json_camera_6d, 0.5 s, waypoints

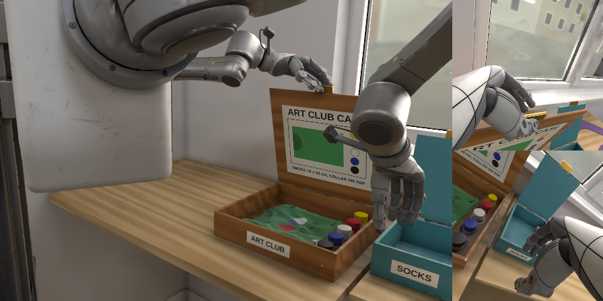R 299 128 718, -2 97 24, 75 -14 64, 49, tips 13 18 134, 25 84 135, 7 83 135, -11 84 131. L 252 -167 1014, 64 71 -29, -68 34 -65, 19, tips 16 -32 134, 25 -68 136, 7 -68 135, -11 -69 132. Base. Camera 471, 2 -97 -25
{"right": {"position": [0.299, 0.128, 0.718], "rotation": [-0.657, -0.197, 0.728, 0.754, -0.145, 0.641], "gripper": 0.049, "thumb": [0.013, 0.018, 0.134], "index": [0.025, 0.084, 0.135], "middle": [0.007, 0.083, 0.135], "ring": [-0.011, 0.084, 0.131]}, "left": {"position": [0.252, -0.167, 1.014], "rotation": [0.360, -0.610, -0.706, -0.682, 0.344, -0.645], "gripper": 0.019, "thumb": [0.016, -0.032, 0.134], "index": [0.025, -0.068, 0.136], "middle": [0.007, -0.068, 0.135], "ring": [-0.011, -0.069, 0.132]}, "base": [0.000, 0.000, 0.000]}

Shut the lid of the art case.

{"right": {"position": [0.300, 0.128, 0.718], "rotation": [-0.657, -0.196, 0.728, 0.754, -0.144, 0.641], "gripper": 0.049, "thumb": [0.013, 0.018, 0.134], "index": [0.025, 0.084, 0.135], "middle": [0.007, 0.083, 0.135], "ring": [-0.011, 0.084, 0.131]}, "left": {"position": [0.242, -0.160, 1.003], "rotation": [0.327, -0.608, -0.723, -0.690, 0.369, -0.622], "gripper": 0.019, "thumb": [0.015, -0.033, 0.135], "index": [0.025, -0.068, 0.136], "middle": [0.007, -0.069, 0.135], "ring": [-0.011, -0.069, 0.132]}, "base": [0.000, 0.000, 0.000]}
